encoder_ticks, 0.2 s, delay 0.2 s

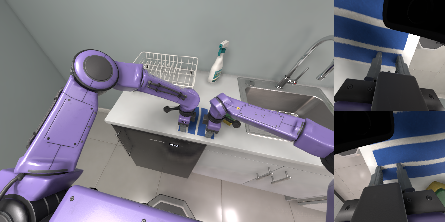R joints 89 35 79 98 59 94 127, 496 -111 14, 0 0 -100, 100 -4 0, 34. L joints 116 4 44 87 -37 -62 -16, 502 17 14, 0 0 -100, -100 4 0, 34. Torso joints 755. Camera 124 17 596, 61 14 -78, 23 -97 0
3055,2449,2949,3165,2717,3121,3495,34,3367,2093,2550,3038,1622,1345,1866,34,755

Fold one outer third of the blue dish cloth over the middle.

3050,2446,2947,3159,2716,3115,3496,34,3361,2091,2548,3033,1620,1348,1864,34,755
